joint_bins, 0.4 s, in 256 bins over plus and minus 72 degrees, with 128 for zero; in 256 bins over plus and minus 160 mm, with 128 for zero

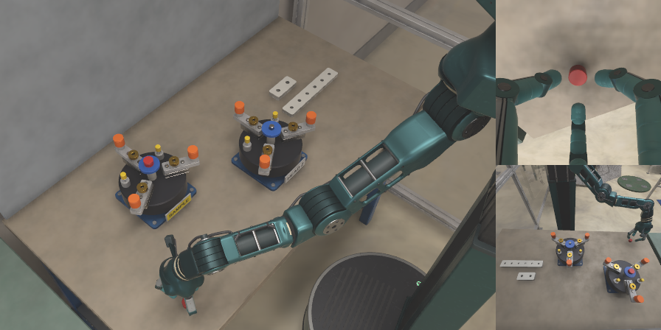R joints -53 49 49 -23 -65 -143, 473 459 51, 0 0 -100, -94 -34 0, 44, tips 0 -31 152, 26 15 153, -26 15 153. Torso joints 664. Camera 120 824 1221, 28 -53 -80, -88 -48 1

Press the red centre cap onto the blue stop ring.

128 129 117 126 137 133 77 128 128 128 128 128 128 128 128 128 128
